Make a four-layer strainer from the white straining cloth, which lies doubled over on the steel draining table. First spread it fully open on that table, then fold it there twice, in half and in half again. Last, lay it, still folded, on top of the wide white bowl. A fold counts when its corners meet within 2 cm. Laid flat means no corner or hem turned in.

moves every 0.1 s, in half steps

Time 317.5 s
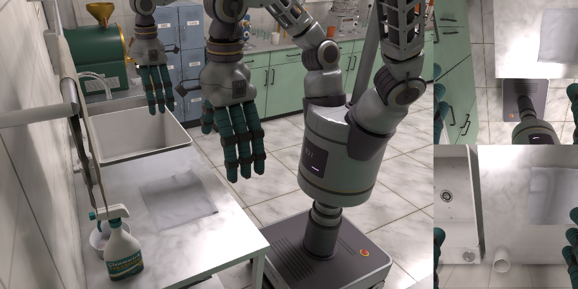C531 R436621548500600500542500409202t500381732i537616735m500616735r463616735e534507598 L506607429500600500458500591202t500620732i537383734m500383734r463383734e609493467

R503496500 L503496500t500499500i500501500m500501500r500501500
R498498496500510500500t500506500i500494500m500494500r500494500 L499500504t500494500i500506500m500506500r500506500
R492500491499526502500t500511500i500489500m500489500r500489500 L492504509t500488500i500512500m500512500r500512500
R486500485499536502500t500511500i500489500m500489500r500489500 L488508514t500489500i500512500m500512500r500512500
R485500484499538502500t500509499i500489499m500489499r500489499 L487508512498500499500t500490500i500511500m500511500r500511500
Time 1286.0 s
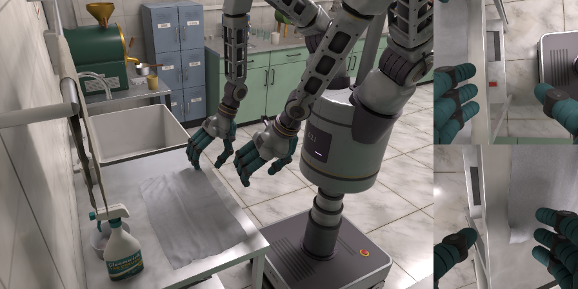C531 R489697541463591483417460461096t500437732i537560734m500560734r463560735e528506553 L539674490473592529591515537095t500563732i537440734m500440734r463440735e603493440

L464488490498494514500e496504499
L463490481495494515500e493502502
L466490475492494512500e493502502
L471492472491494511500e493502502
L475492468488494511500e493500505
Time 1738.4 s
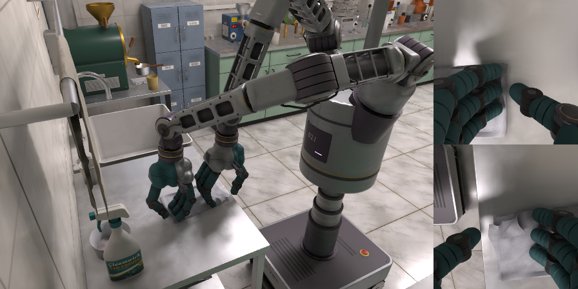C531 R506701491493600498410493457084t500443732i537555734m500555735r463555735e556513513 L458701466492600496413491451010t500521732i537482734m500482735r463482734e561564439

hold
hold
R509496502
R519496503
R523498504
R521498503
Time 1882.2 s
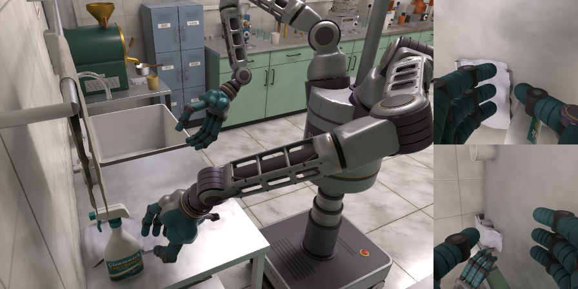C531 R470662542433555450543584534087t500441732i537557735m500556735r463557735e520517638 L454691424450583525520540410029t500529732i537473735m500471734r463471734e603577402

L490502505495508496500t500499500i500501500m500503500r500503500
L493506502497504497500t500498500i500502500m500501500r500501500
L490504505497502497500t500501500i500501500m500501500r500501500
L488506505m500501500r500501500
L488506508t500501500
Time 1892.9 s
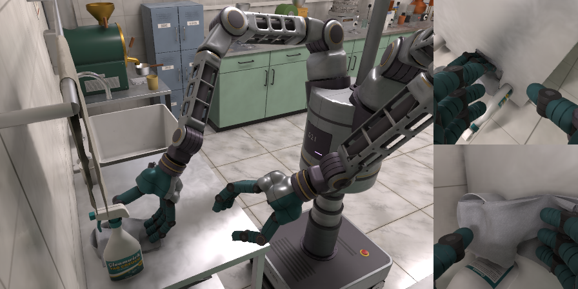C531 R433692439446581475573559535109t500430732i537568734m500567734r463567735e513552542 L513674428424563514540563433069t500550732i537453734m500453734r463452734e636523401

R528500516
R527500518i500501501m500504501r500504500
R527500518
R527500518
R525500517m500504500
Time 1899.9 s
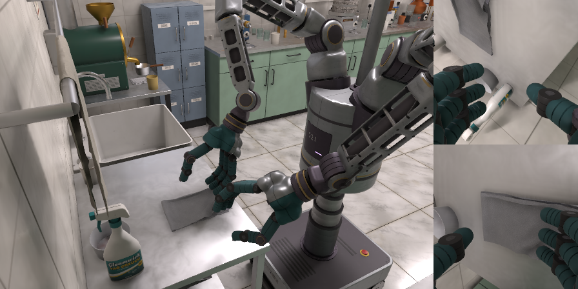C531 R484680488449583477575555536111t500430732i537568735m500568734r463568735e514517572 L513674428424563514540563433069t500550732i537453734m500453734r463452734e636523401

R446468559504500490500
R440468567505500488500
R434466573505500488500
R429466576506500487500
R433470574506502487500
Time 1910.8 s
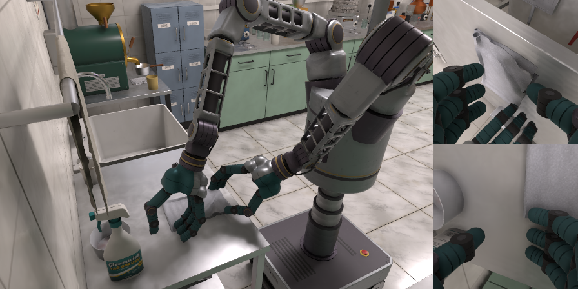C531 R460695440465590474584542535070t500450732i537548735m500548734r463548734e522536534 L508693477423563514540563434069t500550732i537453734m500453734r463452734e593541413

R502502504 L499498513
L498498511
L498498509
L499498507
L499500507
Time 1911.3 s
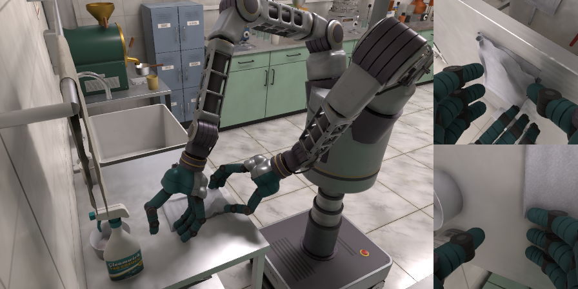C531 R460695440465590474584542535070t500450732i537547734m500548734r463548734e522536534 L508693479424563514540563433069t500550732i537453734m500453734r463452734e591541414

Ri500502500 L500500506
L500502503
L500502503
Ri500503501 L500502503
L500502503
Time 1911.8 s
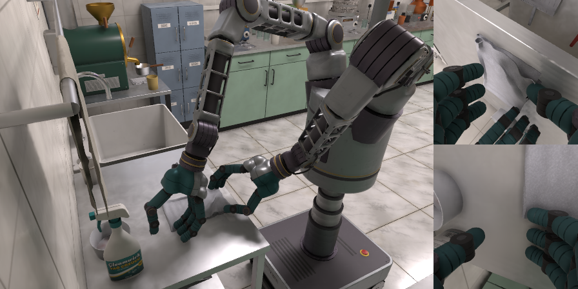C531 R460696440465590474584542535070t500450732i537547734m500548734r463548734e522536534 L508694480423563514540563433069t500550731i537453734m500453734r463452734e590543414

hold
Lt500502501
Ri500503501 L502500504
Ri500504501 Lt500503501
Lt500504501
hold
Lt500505501
R499500502
Lt500506501
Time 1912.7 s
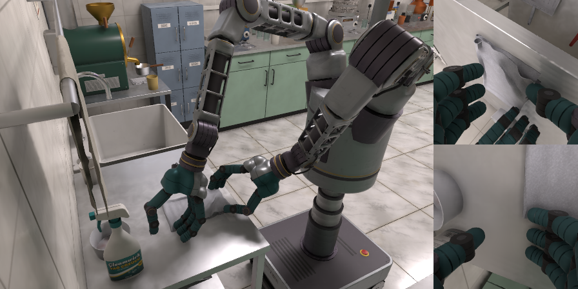C531 R460695440465590474584542535070t500450732i537547734m500548734r463548734e522537534 L508695480423563514539563433068t500549732i537453734m500453734r463452734e590543415

R497500500i500504501
R496500499
R493498499i500505501 Lt500506501
hold
R497500500 Lt500507501
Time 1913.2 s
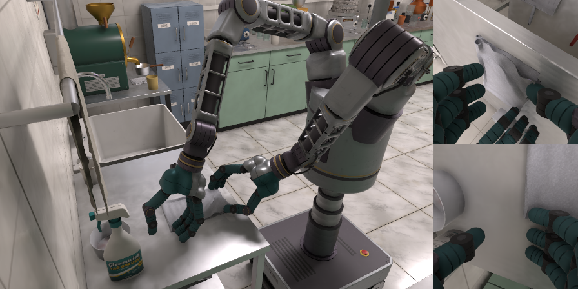C531 R459695439466590475584542535070t500450732i537549734m500548734r463548734e521538534 L508695480423563514539563433068t500549732i537453734m500453734r463452734e590543415

hold
R499500502i500503501
hold
Lt500507502
hold
Lt500508502
R497500500
R496500499i500502501
R494500498
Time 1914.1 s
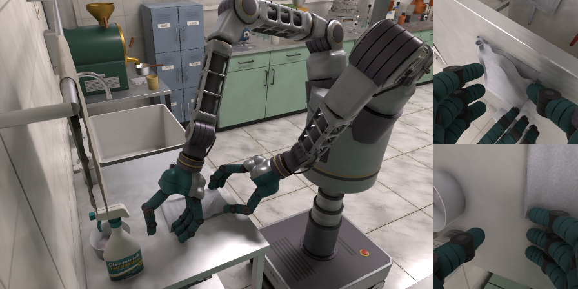C531 R459695439466590475584542535070t500450732i537548734m500548734r463548734e521539535 L508694480423563514539563433069t500550732i537453734m500453734r463452734e590543415

R496500499
R494500500 Lt500508501
R493500499 L502502501
hold
hold
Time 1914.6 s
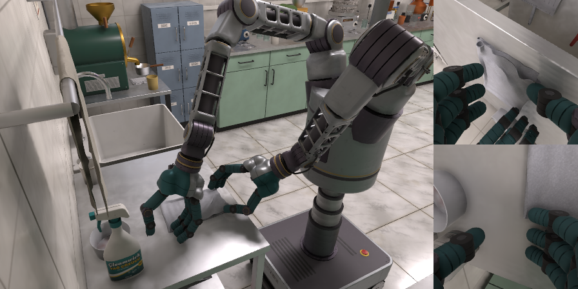C531 R458695438466591475584541535070t500450732i537548734m500548734r463548734e520540535 L508694480423563514539563433069t500550732i537453734m500453734r463452734e590543415

hold
R497500500 Lt500508501
R496500499
R494500498
R494500498
R493500499
R494498500i500501501
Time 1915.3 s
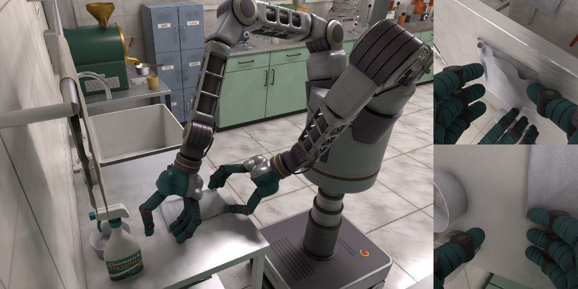C531 R457695438466591475584541535070t500450732i537549735m500548734r463548734e520541535 L508694480423563514539563433069t500550732i537453734m500453734r463452734e590543415

hold
R497500500i500500501
R497500500
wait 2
R499500502 L502504501t500508500
R499502502
L502506501
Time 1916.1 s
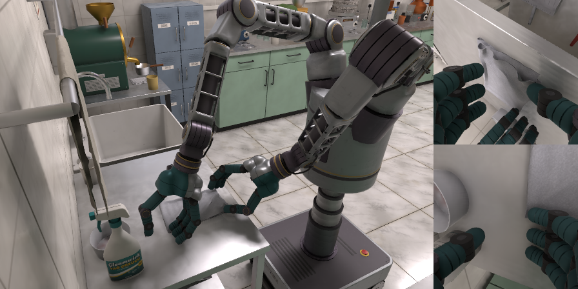C531 R456696438466591475584542535070t500450732i537548735m500548734r463548734e520541535 L507694480423563514539563433069t500550731i537453734m500453734r463452734e590543415

R499504502
hold
Lt500509502
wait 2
R494502500 Lt500510502
R493502499i500503500
R493502499
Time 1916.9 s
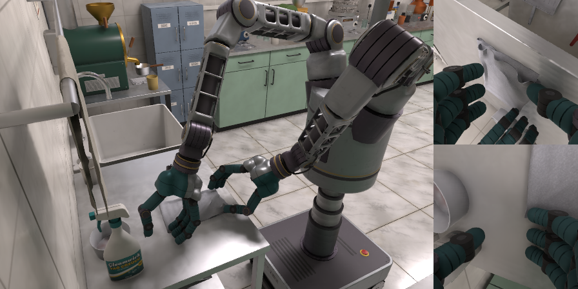C531 R456696437466591475584541535070t500450732i537548734m500548734r463548734e519542535 L508695480423563514539563433069t500550731i537453734m500453734r463452734e590543415

R493502499 Lt500509502
R494502500i500502501
hold
R497502500
Lt500509502
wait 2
R500500503i500502502
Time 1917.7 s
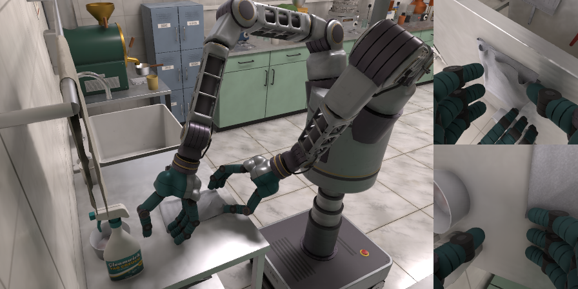C531 R455696437466591475584541535070t500450732i537548734m500548734r463548734e519542535 L508695480423563514539563433069t500550732i537453734m500453734r463452734e590543415

R500496503
R500492503
R502488504
R503484503
R502478501
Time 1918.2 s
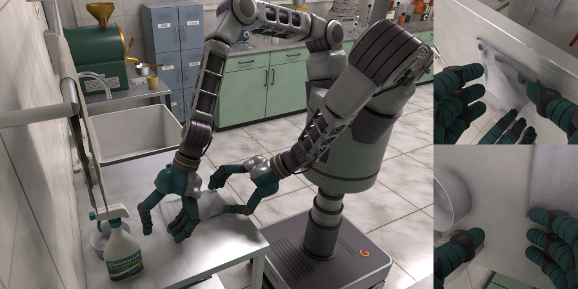C531 R456694437465590474584542535070t500450732i537550736m500548734r463548734e520540536 L508695480424563514540563433069t500550732i537453734m500453734r463452734e590542415

R500472503i500499499 Lt500510502
R499470504i500498499
R499480504
hold
R500498503
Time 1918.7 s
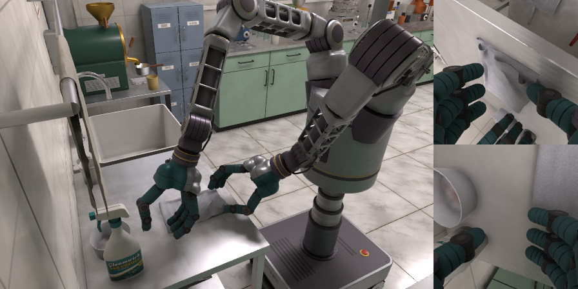C531 R455690438465590474584542535070t500450732i537548735m500548734r463548734e520537537 L508694480423563514539563433069t500550732i537453734m500453734r463452734e590543415

hold
R499494507
R485486535
R471476564
R463472582
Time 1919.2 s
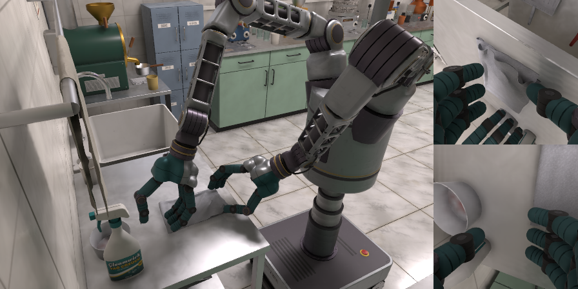C531 R451687446465590474583543535070t500450732i537548735m500548734r463548734e518534542 L508694480423563514539563433069t500550732i537453734m500453734r463452734e589542415

R463472585
R463474582
R463474579e479486564
R465474580e480488562
R463474582e481490565
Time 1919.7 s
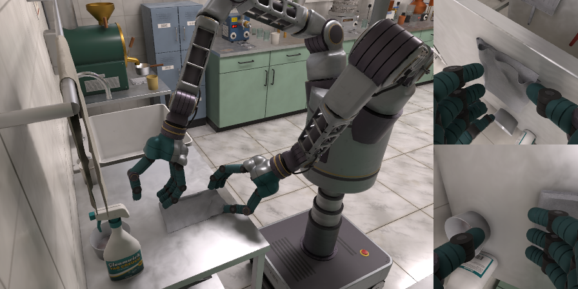C531 R442680467465590474583543535070t500450732i537548735m500548734r463548734e515525558 L508694480424563514540563433069t500550732i537453734m500453734r463452734e590542415

R462474581
R463474579
R465474580
R467474575
R478482547
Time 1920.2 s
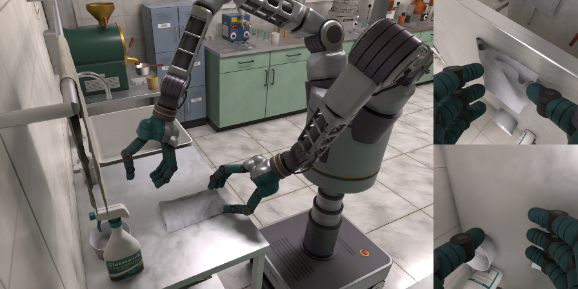C531 R432674487465590474584543535070t500450732i537548735m500548734r463548734e512521576 L508694480424563514540563433069t500550732i537453734m500453734r463452734e590542415

R494494516 Lt500509501
hold
L503506500
hold
L503504503
R503496500
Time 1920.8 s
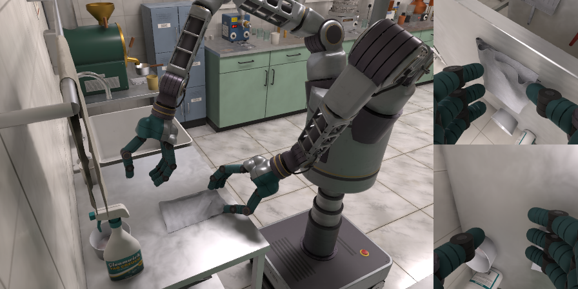C531 R432674488465590474584542535070t500450732i537548735m500548734r463548734e511521578 L508695480423563514539563433069t500550731i537453734m500453734r463452734e590543415

hold
R503496500
hold
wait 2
L502500501
L502496501
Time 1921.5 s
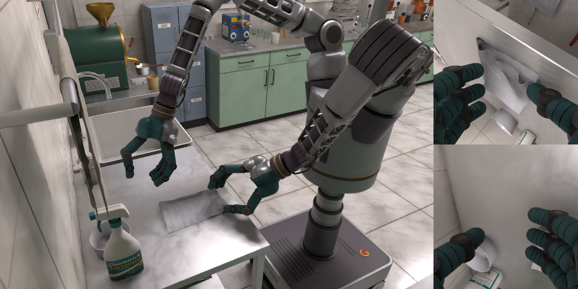C531 R432674487465590474584542535070t500450732i537548735m500548734r463548734e511521578 L507694480423563514539563433070t500550732i537453734m500453734r463452734e590543415

L503494500
L505492497
L507492492
L506492490t500504501
L507492485t500501500
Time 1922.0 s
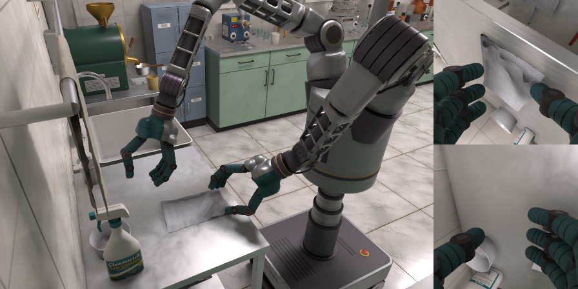C531 R432674487465590474584542535070t500450732i537548735m500548734r463548734e511521578 L508693478424563514540563433076t500557733i537453734m500453734r463452734e592541414

L509490484t500499500
L510488479t500495499
L509488474t500494499
L512486468
L513486466
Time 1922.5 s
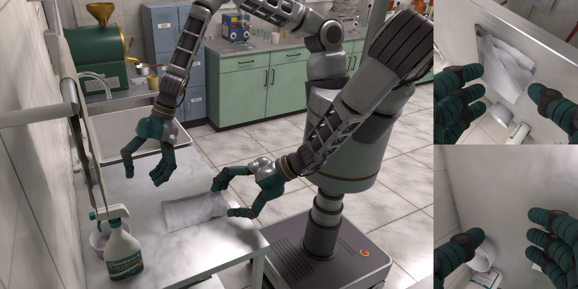C531 R432674487465590474584542535070t500450732i537548735m500548734r463548734e511521578 L511691471424563514540563433071t500552732i537453734m500453734r463452734e598537411

L513486466e533490483
L512488471e533494483
L509492484
hold
L500496503
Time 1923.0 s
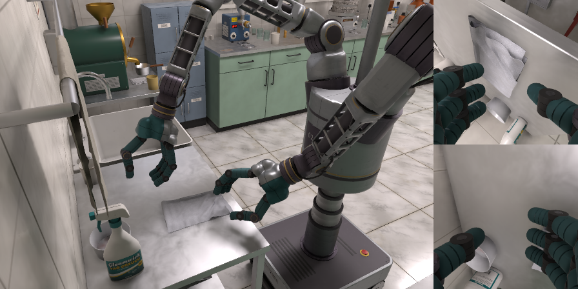C531 R432674487465590474584542535070t500450732i537548735m500548734r463548734e511521578 L513689466424563514539563433070t500551732i537453734m500453734r463452734e604535408

hold
L500496503
R502496501 L493494508
L484492512
L472492520
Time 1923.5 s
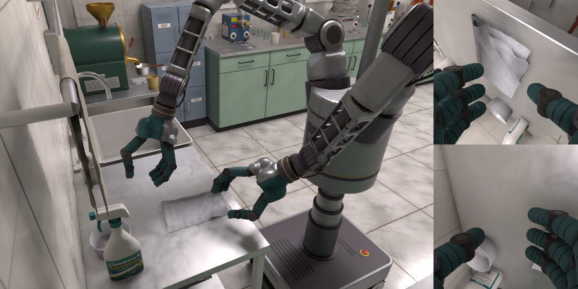C531 R432674487465590474584542535070t500450732i537548735m500548734r463548734e511521578 L510688467423563514540563434070t500551732i537453734m500453734r463452734e603534409

L465492525
L464494527
L468498525
L476504519
L483508514
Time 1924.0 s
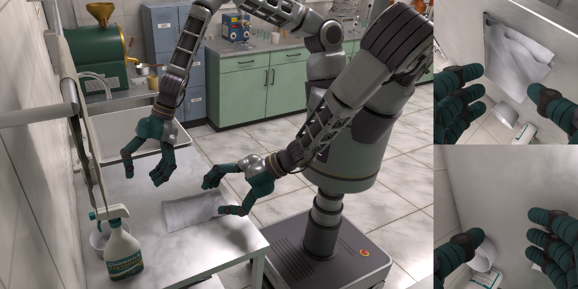C531 R432674487465590474584542535070t500450732i537548735m500548734r463548734e511521578 L502689473424563514540563433070t500551732i537453734m500453734r463452734e594535414

L492510509
L499510504
L502510501
L502508501
L502506501
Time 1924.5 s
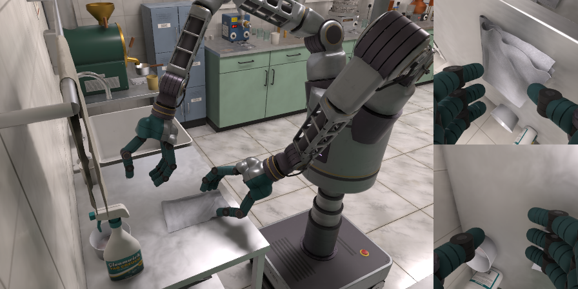C531 R432674487465590474584542535070t500450732i537548735m500548734r463548734e511521578 L501692474423563514539563433070t500551732i537453734m500453734r463452734e592539415

hold
L503500503
hold
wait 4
L503496500
hold
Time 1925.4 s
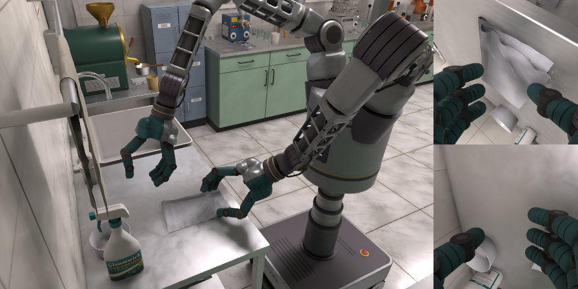C531 R432674487465590474584542535070t500450732i537548735m500548734r463548734e511521578 L501693474424563514540563433070t500551732i537453734m500453734r463452734e592539415

hold
hold
L504498501
L506496502
L507496504
L507496504
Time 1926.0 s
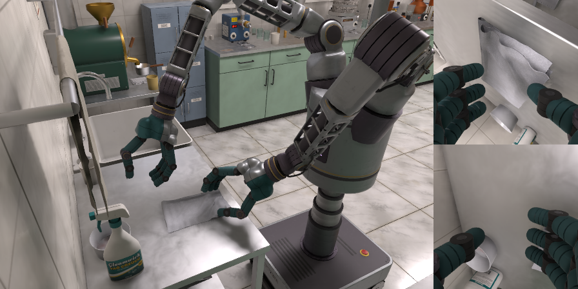C531 R432674487465590474584542535070t500450732i537548735m500548734r463548734e511521578 L502693474424563514540563433070t500551732i537453734m500453734r463452734e592539414

L507498504
L507498504
hold
hold
hold
L500498503
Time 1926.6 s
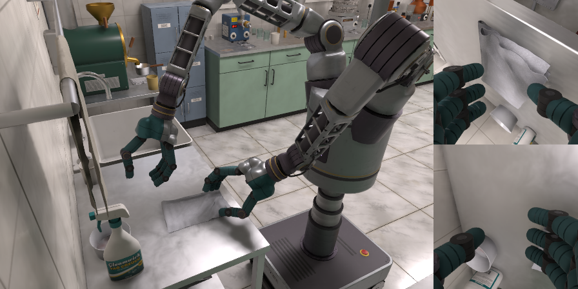C531 R432674487465590474584542535070t500450732i537548735m500548734r463548734e511521578 L503693474424563514540563433070t500551732i537453734m500453734r463452734e592539414

L500500503
hold
L502498501
L505498504
L506498505t500499500
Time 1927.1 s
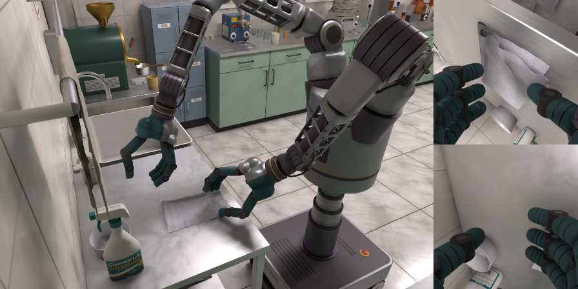C531 R432674487465590474584542535070t500450732i537548735m500548734r463548734e511521578 L503693475424563514540563433070t500551732i537453734m500453734r463452734e592540414

L507498504
L507496504
hold
hold
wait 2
L502490501
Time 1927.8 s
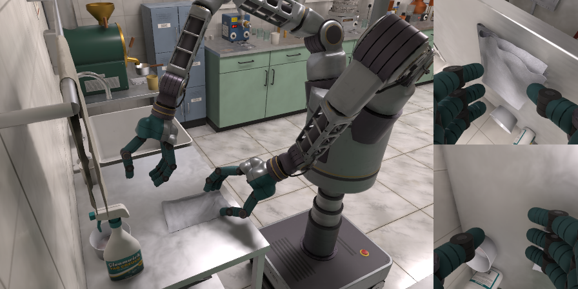C531 R432674487465590474584542535070t500450732i537548735m500548734r463548734e511521578 L504693475424563514540563433069t500550732i537453734m500453734r463452734e592540414

L502484501
L502480501
L502480501
L503480500
R502496507 L503482497
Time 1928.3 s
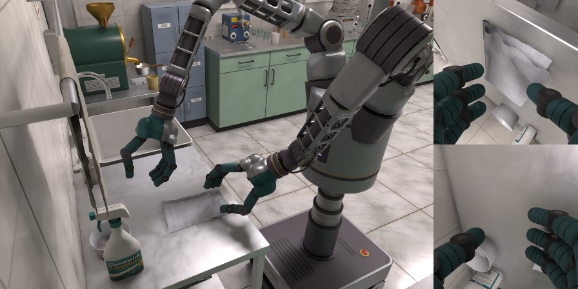C531 R432674487465590474584542535070t500450732i537548735m500548734r463548734e511521578 L504690475424563514540563433069t500550732i537453734m500453734r463452734e593536415

R499494520 L507482492e515492492
R495492536 L512482486
R494490556 L520484477
R491490574 L526484470
R485486590 L530484462
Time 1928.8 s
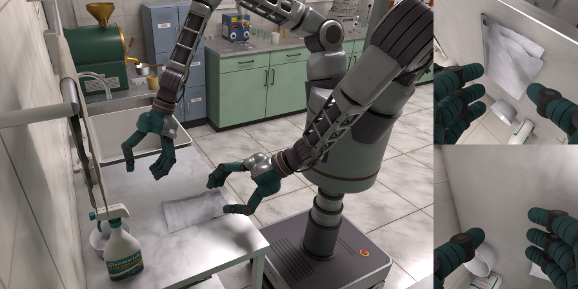C531 R430673498465590474584543535070t500450732i537548735m500548734r463548734e512518585 L508686470424563514540563433069t500550732i537453734m500453734r463452734e599532412

R483486602 L532486457
R484486608 L534488455
R484486608 L535488454
R482484606 L535490454
R482486601 L532492457
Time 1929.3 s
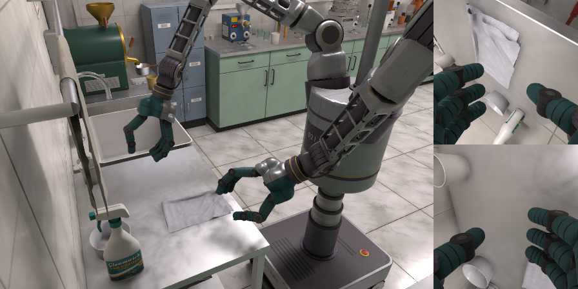C531 R426669525465590474583543535070t500450732i537548735m500548734r463548734e513514607 L516683458424563514540563433069t500550732i537453734m500453734r463452734e613527407

R492492564 L521494473
R499496523
R501498498 L501498498
hold
hold
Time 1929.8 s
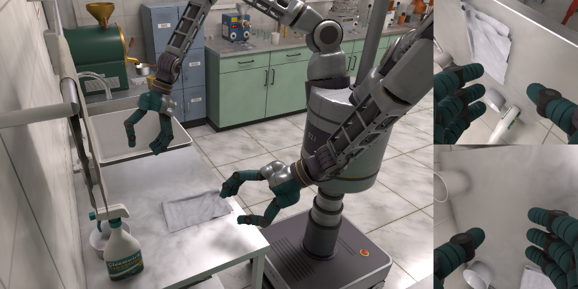C531 R424669533465590474584542535070t500450732i537548735m500548734r463548734e514515614 L518683454424563514539563433069t500550732i537453734m500453734r463452734e617527405

hold
R503496503 L503494503
hold
hold
R503496500
hold
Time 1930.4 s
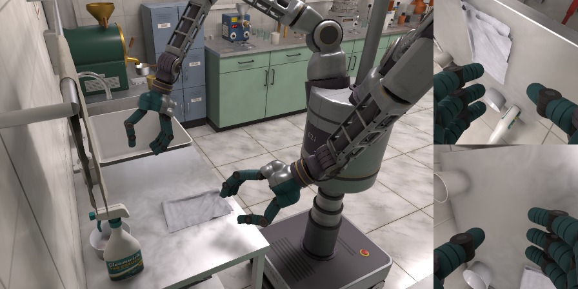C531 R424669533465590474584542535070t500450732i537548735m500548734r463548734e514515614 L519683454424563514540563433069t500550732i537453734m500453734r463452734e617527406

hold
R517504459502500501500 L496498507e496508499
R531510416504500501500 L491498513
R542514388506500502500e497492373 L488500516
R539510391507500504500e502492369 L488500516
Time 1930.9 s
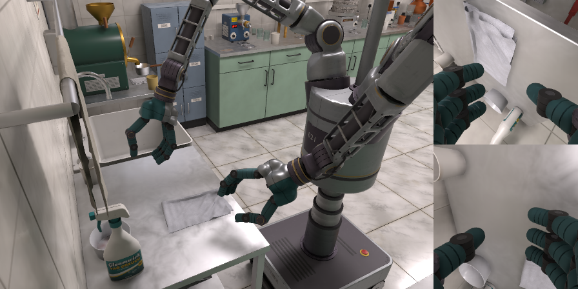C531 R430672517465590475583542536070t500450732i537548735m500548734r463548734e513514600 L516683457423563514539563433069t500550732i537453734m500453734r463452734e615528406

R542512394e504502379 L489500519
R541514398506502502500e505512388 L490500521
R538516401505500504500e505518393 L489500522
R537516402505500504500e507522400 L487502521
R533518410505500504500e506528410 L486502519
